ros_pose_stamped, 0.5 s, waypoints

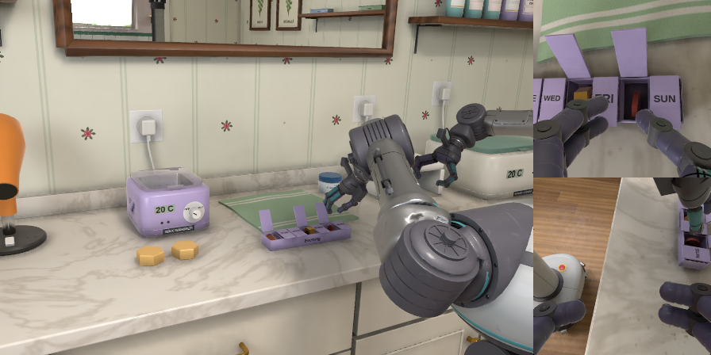R 385 -171 948, -5 74 -67, 97 19 13, 40, tips 0 -26 84, 8 26 85, -8 25 85. L 486 -20 875, 56 15 -82, -7 -97 -23, 17, tips 0 14 96, 8 -14 97, -8 -13 97. Camera -358 587 1224, 86 -44 -27, -45 -89 3
right_pose: {position: {x: 0.3846, y: -0.1713, z: 0.9476}, orientation: {x: -0.561, y: -0.721, z: -0.303, w: 0.270}}
right_gripper: {position: 0.0402}
right_thumb: {thumb_x: 0.0000, thumb_y: -0.0261, thumb_z: 0.0841}
right_index: {index_x: 0.0076, index_y: 0.0255, index_z: 0.0846}
right_middle: {middle_x: -0.0076, middle_y: 0.0252, middle_z: 0.0850}
left_pose: {position: {x: 0.4864, y: -0.0196, z: 0.8752}, orientation: {x: -0.950, y: 0.067, z: -0.287, w: 0.100}}
left_gripper: {position: 0.0167}
left_thumb: {thumb_x: 0.0000, thumb_y: 0.0143, thumb_z: 0.0964}
left_index: {index_x: 0.0076, index_y: -0.0140, index_z: 0.0971}
left_middle: {middle_x: -0.0076, middle_y: -0.0133, middle_z: 0.0974}

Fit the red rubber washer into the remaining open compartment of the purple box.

right_pose: {position: {x: 0.3843, y: -0.1711, z: 0.9478}, orientation: {x: -0.561, y: -0.722, z: -0.303, w: 0.270}}
right_gripper: {position: 0.0403}
right_thumb: {thumb_x: 0.0000, thumb_y: -0.0265, thumb_z: 0.0839}
right_index: {index_x: 0.0076, index_y: 0.0258, index_z: 0.0845}
right_middle: {middle_x: -0.0076, middle_y: 0.0252, middle_z: 0.0849}
left_pose: {position: {x: 0.4495, y: 0.0047, z: 0.9257}, orientation: {x: -0.951, y: 0.066, z: -0.286, w: 0.100}}
left_gripper: {position: 0.0204}
left_thumb: {thumb_x: 0.0000, thumb_y: 0.0160, thumb_z: 0.0963}
left_index: {index_x: 0.0076, index_y: -0.0161, index_z: 0.0971}
left_middle: {middle_x: -0.0076, middle_y: -0.0154, middle_z: 0.0974}
